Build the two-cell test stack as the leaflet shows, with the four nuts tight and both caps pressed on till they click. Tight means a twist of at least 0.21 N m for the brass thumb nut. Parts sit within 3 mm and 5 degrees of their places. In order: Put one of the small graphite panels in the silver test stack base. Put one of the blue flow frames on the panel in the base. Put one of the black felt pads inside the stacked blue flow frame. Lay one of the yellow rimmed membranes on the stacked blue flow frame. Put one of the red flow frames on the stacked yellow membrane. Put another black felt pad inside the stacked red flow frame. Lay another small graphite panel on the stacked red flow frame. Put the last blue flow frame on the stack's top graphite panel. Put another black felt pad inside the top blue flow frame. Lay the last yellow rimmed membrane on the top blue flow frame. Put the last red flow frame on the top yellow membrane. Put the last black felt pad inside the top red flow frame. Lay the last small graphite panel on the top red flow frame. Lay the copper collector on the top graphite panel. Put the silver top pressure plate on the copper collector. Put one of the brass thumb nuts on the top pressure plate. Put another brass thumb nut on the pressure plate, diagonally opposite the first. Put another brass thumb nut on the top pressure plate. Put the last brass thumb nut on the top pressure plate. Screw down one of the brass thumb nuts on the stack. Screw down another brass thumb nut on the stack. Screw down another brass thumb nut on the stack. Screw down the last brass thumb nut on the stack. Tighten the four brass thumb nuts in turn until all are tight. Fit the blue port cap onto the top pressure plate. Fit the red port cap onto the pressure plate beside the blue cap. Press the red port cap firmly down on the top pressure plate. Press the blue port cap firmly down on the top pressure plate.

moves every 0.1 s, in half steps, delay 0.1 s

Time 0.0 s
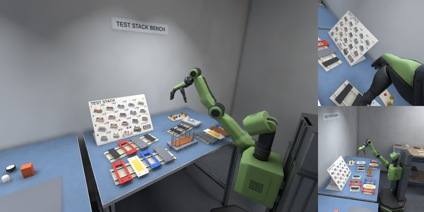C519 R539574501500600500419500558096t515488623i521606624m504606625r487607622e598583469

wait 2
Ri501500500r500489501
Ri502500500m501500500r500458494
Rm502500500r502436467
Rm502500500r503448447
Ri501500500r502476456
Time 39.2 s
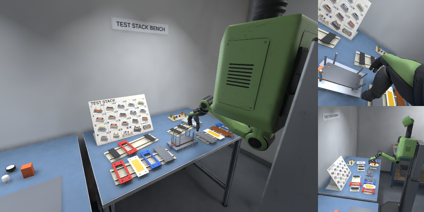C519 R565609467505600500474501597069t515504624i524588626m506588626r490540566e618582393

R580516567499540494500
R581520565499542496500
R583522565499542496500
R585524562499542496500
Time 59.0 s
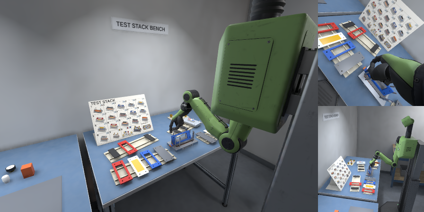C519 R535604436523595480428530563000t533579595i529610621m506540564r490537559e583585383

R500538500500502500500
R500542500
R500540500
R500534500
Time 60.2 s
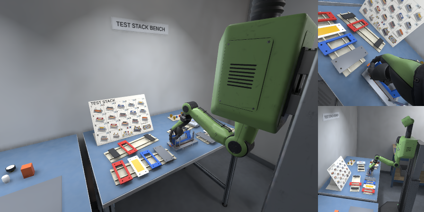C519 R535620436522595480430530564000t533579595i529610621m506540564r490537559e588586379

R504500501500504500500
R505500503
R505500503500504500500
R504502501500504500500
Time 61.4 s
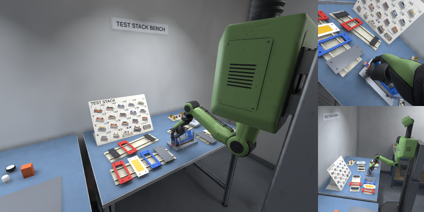C519 R537619438520596479435529570000t533579595i529610621m506540564r490537559e590586380

hold
hold
hold
R501506494
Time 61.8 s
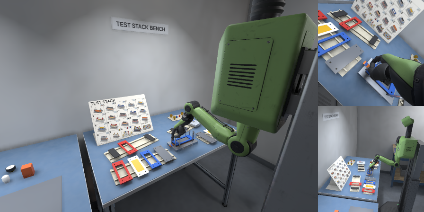C519 R538619438520596478436529571000t533579595i529610621m506540564r490537559e590586380

R498504492500496500500
R498498492
R498488492m499500501
R501474494
R500460500
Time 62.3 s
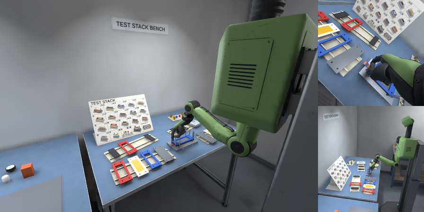C519 R538617437520596479435529570000t533579595i529610621m505540564r490537559e590586380

R500456502
R502456501
R500456500m501500499
R500456500
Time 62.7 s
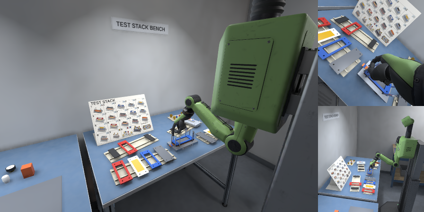C519 R538608437520596479435529570000t533579595i529610621m505540564r490537559e587586383

R500464500
R500478500
R500490500
hold
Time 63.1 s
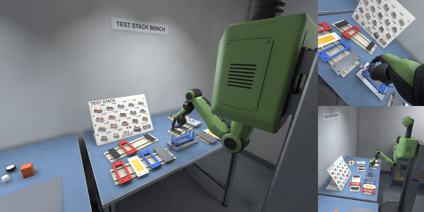C519 R538601437520596479435529570000t533579595i529610621m506540564r490537559e585586385

hold
hold
Rt499493508i499500501m500499505
Rt497472523i497499502m499499522r500501501
Rt490438532i496497503m499526553r500501504
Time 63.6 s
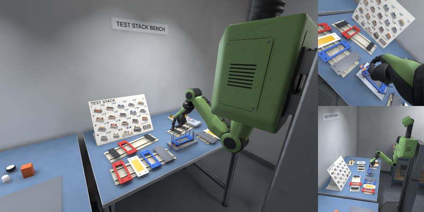C519 R538601437520596479435529570000t532571603i528610622m506538570r490538559e585586385

Rt486427523i496496503m500559556
Rt486438507m501559537r500501505
Rt490462496m501541510r500502504
Rm501520499
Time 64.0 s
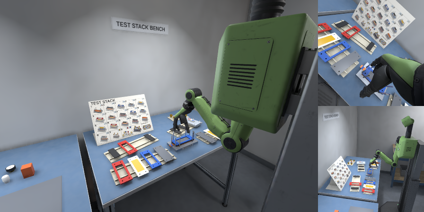C519 R538601437520596479435529570090t517496625i524606624m506596626r490539564e585586385

Rt498492498
Rm500506500
hold
B500500501
B500500509
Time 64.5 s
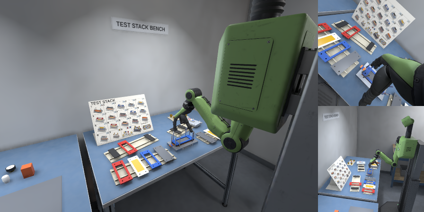C519 R538601437520596479435529570096t515488623i524606624m506607625r490540566e585586385

B500500524
R498500499 B500500540
B500500554
R498500499500498498500 B500500563
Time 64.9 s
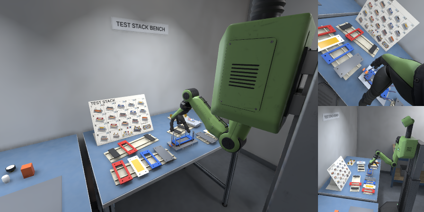C519 R530601434522596480429529564096t515488623i524606624m506607625r490540566e580586386

R498500500 B500500568
R498500500500500500500 B500500568
B500500565
B500500557
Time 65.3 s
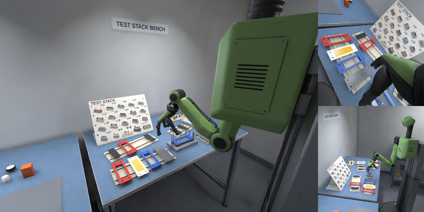C519 R511601423526595485417530548096t515488623i524606624m506607625r490540566e569585387

B500500544
B500500529
B500500513
R502500501
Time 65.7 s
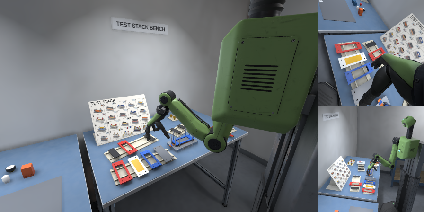C519 R501601415527596488412530538096t515488623i524606624m506607625r490540566e564585386

hold
hold
hold
hold
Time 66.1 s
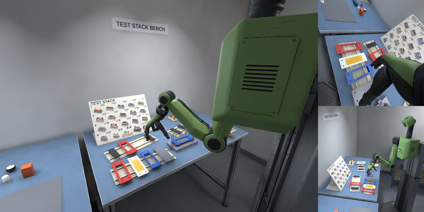C519 R501601416527596488412530538096t515488623i524606624m506607625r490540566e565585386

hold
hold
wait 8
R504502518502508500500t500510501i500490501m500494500
R511506538505520497500t500516501i500484501m500488500
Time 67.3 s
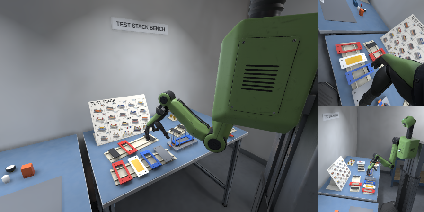C519 R501601417527596488413530540096t515490624i524603625m506606625r490540566e565585387

R522510567507534496500t500515501i500486501m500488500
R529512590511546495500t500512500i500488500m500488500
R534512601514552497500t500513500i500488500m500488500
R536512600514554497500t500507500i500489500m500488500
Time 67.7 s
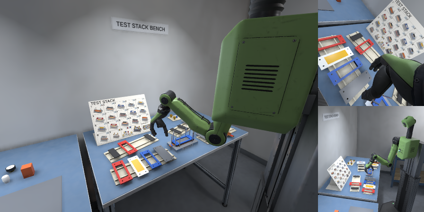C519 R507604434526596487431528567064t515508624i524585625m506590625r490540566e572584402

R540512601514554497500t500506500i500495500m500488500
R542512599514552497500t500504500i500497500m500495500
R546514598514552497500m500496500
R550514597514554497500t500501500
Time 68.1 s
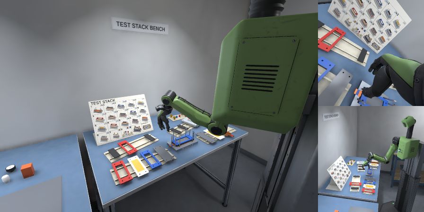C519 R515607455523596485464522591049t515515624i524578625m506580625r490540566e579579417

R552516597514554499500t500505499i499496499m500496499r500500499
R553518592515552501500t500502500i500498500m500499500r499500500
R556522590515552501500t499500500i500501500r500500501
R560526587515552501500r500500501
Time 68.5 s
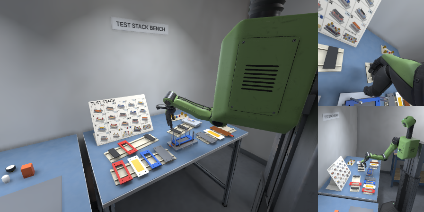C519 R526611475518598487503513599045t515517624i524576625m506577625r490540566e584573427

R563530584515552503500t500499500i500501500
R567534583515552505500
R570534578517552504500
R571532574517552504500
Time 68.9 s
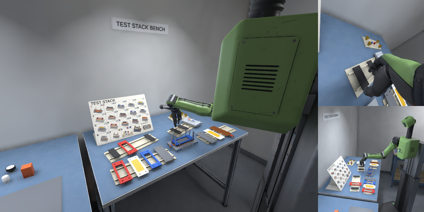C519 R540619493511599492541503591046t515516624i524578625m506578625r490540566e587569434

R572530569518550506500
R569528564518546506500
R554520547515534505500
R536510529511522504500
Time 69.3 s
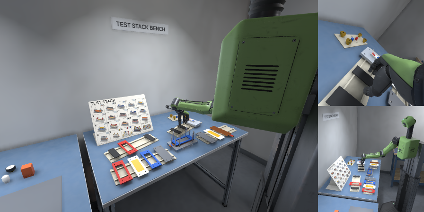C519 R553625507505600501569496573046t515516624i524577625m506578625r490540566e587565438

R517504512507510503500
hold
R501498498
hold
